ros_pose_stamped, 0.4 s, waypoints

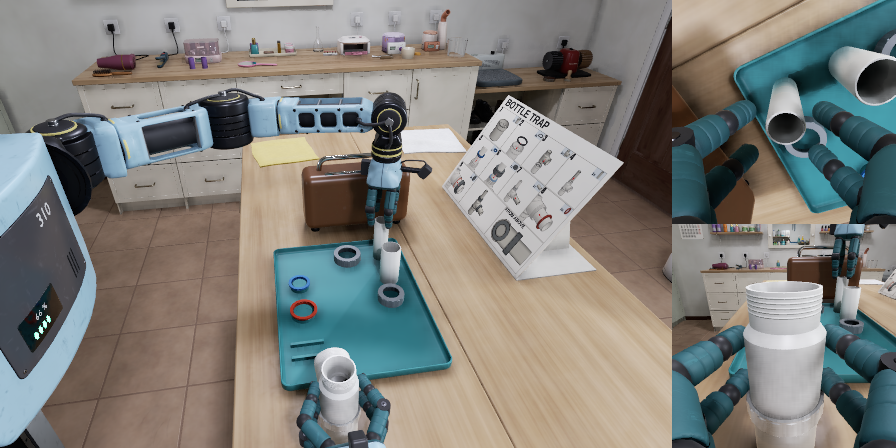R 451 -66 91, -2 100 0, 100 2 0, 47, tips 19 -31 130, 19 32 131, -19 32 131, -19 -31 131. L 608 337 117, 0 0 -100, -40 -91 0, 38, tips 18 27 131, 19 -27 131, -19 -28 131, -19 27 131. Base. Camera 398 -419 608, 12 83 -55, 99 -15 -1
right_pose: {position: {x: 0.4512, y: -0.0661, z: 0.0912}, orientation: {x: -0.493, y: -0.506, z: -0.494, w: 0.507}}
right_gripper: {position: 0.0468}
right_thumb: {thumb_x: 0.0186, thumb_y: -0.0309, thumb_z: 0.1300}
right_index: {index_x: 0.0186, index_y: 0.0322, index_z: 0.1310}
right_middle: {middle_x: -0.0186, middle_y: 0.0320, middle_z: 0.1311}
right_ring: {ring_x: -0.0186, ring_y: -0.0307, ring_z: 0.1306}
left_pose: {position: {x: 0.6076, y: 0.3367, z: 0.1171}, orientation: {x: -0.978, y: 0.206, z: 0.001, w: 0.000}}
left_gripper: {position: 0.0382}
left_thumb: {thumb_x: 0.0184, thumb_y: 0.0273, thumb_z: 0.1307}
left_index: {index_x: 0.0186, index_y: -0.0271, index_z: 0.1309}
left_middle: {middle_x: -0.0186, middle_y: -0.0275, middle_z: 0.1308}
left_ring: {ring_x: -0.0186, ring_y: 0.0272, ring_z: 0.1310}
base: {forward: 0.0000, left: 0.0000, turn_left: 0.000}

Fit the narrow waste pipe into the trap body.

right_pose: {position: {x: 0.4512, y: -0.0661, z: 0.0913}, orientation: {x: -0.493, y: -0.506, z: -0.495, w: 0.507}}
right_gripper: {position: 0.0322}
right_thumb: {thumb_x: 0.0186, thumb_y: -0.0081, thumb_z: 0.1232}
right_index: {index_x: 0.0186, index_y: -0.0040, index_z: 0.1173}
right_middle: {middle_x: -0.0186, middle_y: -0.0041, middle_z: 0.1174}
right_ring: {ring_x: -0.0186, ring_y: 0.0040, ring_z: 0.1171}
left_pose: {position: {x: 0.6081, y: 0.3353, z: 0.0802}, orientation: {x: -0.978, y: 0.207, z: 0.000, w: -0.001}}
left_gripper: {position: 0.0351}
left_thumb: {thumb_x: 0.0184, thumb_y: 0.0248, thumb_z: 0.1305}
left_index: {index_x: 0.0186, index_y: -0.0263, index_z: 0.1316}
left_middle: {middle_x: -0.0186, middle_y: -0.0258, middle_z: 0.1314}
left_ring: {ring_x: -0.0186, ring_y: 0.0264, ring_z: 0.1317}
base: {forward: 0.0001, left: -0.0001, turn_left: 0.000}
